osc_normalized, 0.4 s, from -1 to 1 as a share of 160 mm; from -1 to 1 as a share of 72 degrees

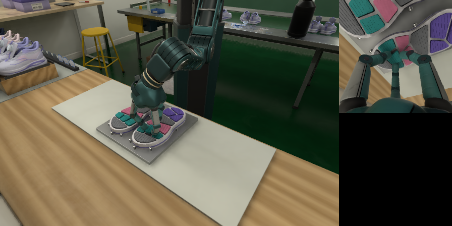R 429 -313 884, 0 0 -100, 29 96 0, 24, tips 0 -20 153, 17 10 152, -19 11 152. Base. Camera 934 -347 1300, -79 15 -59, 19 98 -1

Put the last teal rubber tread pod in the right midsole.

[0.002, 0.000, -0.001, 0.000, 0.000, -0.004, 0.61, 0.000, -0.029, 0.008, 0.023, 0.015, 0.008, -0.029, 0.021, 0.008, 0.000, 0.000, 0.000]
